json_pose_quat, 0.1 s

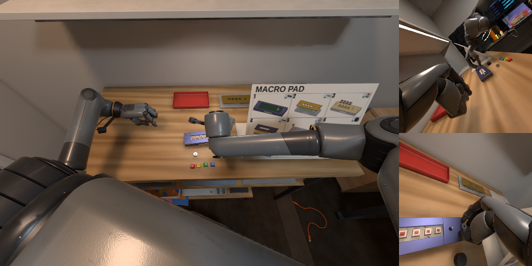R 494 84 43, 0 0 -100, 99 -13 0, 18, tips 16 29 124, 25 64 125, 6 64 124, -13 40 66. L 420 359 66, 25 -47 -85, -40 75 -53, 0, tips 23 -44 81, 23 -47 124, 6 -44 75, -13 -41 67. Head 22 56. Camera 116 26 594, 52 21 -83, 37 -93 0
{"right": {"position": [0.494, 0.084, 0.043], "rotation": [0.002, -0.751, -0.660, -0.001], "gripper": 0.018, "thumb": [0.016, 0.029, 0.124], "index": [0.025, 0.064, 0.125], "middle": [0.006, 0.064, 0.124], "ring": [-0.013, 0.040, 0.066]}, "left": {"position": [0.420, 0.359, 0.066], "rotation": [0.068, -0.235, 0.932, -0.267], "gripper": 0.000, "thumb": [0.023, -0.044, 0.081], "index": [0.023, -0.047, 0.124], "middle": [0.006, -0.044, 0.075], "ring": [-0.013, -0.041, 0.067]}, "head": [0.382, 0.978]}

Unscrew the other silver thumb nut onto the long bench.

{"right": {"position": [0.495, 0.086, 0.043], "rotation": [0.001, -0.841, -0.542, -0.001], "ring": [-0.013, 0.040, 0.067]}, "left": {"index": [0.024, -0.046, 0.123]}}
